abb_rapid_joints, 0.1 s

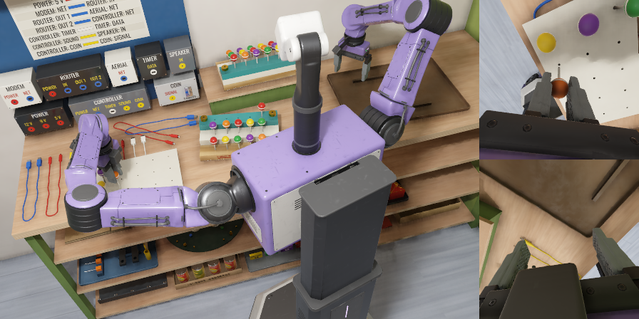R joints 170 34 -13 106 -15 -70 81, 441 -439 171, 0 0 -100, -90 -44 0, 94. L joints 135 72 39 98 72 97 33, 485 433 106, 0 0 -100, 68 -73 0, 24. Torso joints 706. Base. Camera -591 426 1159, 64 -25 -73, -46 -89 -9
T_ROB_R: MoveAbsJ [169.5,33.7,-13.1,105.7,-15.2,-69.7,81.1], vmax, fine, tool0;
T_ROB_R: g_MoveTo 93.8;
T_ROB_L: MoveAbsJ [134.8,71.8,39.1,97.9,72.2,97.0,32.7], vmax, fine, tool0;
T_ROB_L: g_MoveTo 24.4;
Set_torso [706.0];
Set_base [0.0,0.0,0.0];

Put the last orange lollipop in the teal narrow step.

T_ROB_R: g_MoveTo 94.0;
T_ROB_L: MoveAbsJ [135.5,71.7,39.1,97.8,72.1,98.2,32.1], vmax, fine, tool0;
T_ROB_L: g_MoveTo 18.5;
